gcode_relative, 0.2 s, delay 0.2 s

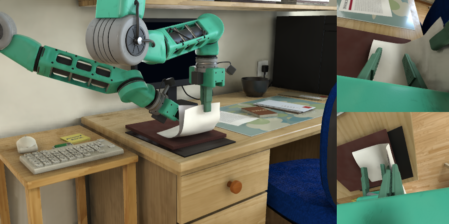R 222 -350 93, -1 -1 -100, -75 -66 2, 2. L 268 -298 47, 50 -66 -56, -79 -61 0, 54. Base. Camera -870 -393 360, 96 14 -23, 14 -99 0

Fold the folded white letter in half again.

T1 G91 G1 X0.8 Y0.2 Z0.0 A-0.5 B0.6 C0.0 S0.0
T2 G91 G1 X-9.2 Y13.3 Z-1.0 A0.1 B0.1 C0.8 S22.2
